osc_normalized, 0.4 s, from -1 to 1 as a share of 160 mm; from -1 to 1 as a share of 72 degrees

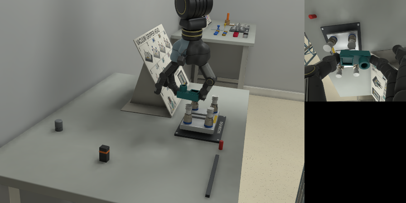R 357 139 135, 1 -16 -99, 100 -3 2, 65, tips 0 -46 175, 30 95 176, 0 43 178, -30 95 176. Base. Camera 49 1141 488, 37 -86 -35, -91 -41 5

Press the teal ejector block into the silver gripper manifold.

[-0.180, -0.245, -0.250, 0.003, 0.002, 0.110, 0.34, 0.000, 0.000, 0.000, 0.000, 0.000, 0.000, 0.000, 0.000, 0.000, 0.000, 0.000, 0.000, 0.000, 0.000, 0.000]
